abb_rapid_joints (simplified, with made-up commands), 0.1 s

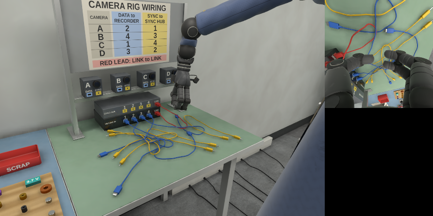R joints 109 37 -125 96 -57 21 -14, 807 -218 918, -6 20 -98, -95 28 11, 22, tips 0 -23 158, 15 22 160, -15 22 160. Torso joints 705. Base. Camera 63 336 1296, 78 -50 -38, -53 -85 2
MoveAbsJ [108.8,36.9,-125.4,95.8,-56.6,21.1,-13.7], v10, fine, tool0;
g_MoveTo 22.3;
Set_thumb [0.0,-23.1,158.3];
Set_index [15.2,21.7,159.6];
Set_middle [-15.2,21.5,159.7];
Set_torso [704.9];
Set_base [0.0,0.0,0.0];

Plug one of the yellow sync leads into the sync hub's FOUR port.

MoveAbsJ [109.1,36.3,-125.6,97.3,-59.7,22.3,-33.2], v150, fine, tool0;
g_MoveTo 22.4;
Set_thumb [0.0,-23.7,158.5];
Set_index [15.2,21.2,159.6];
Set_middle [-15.2,21.2,159.7];
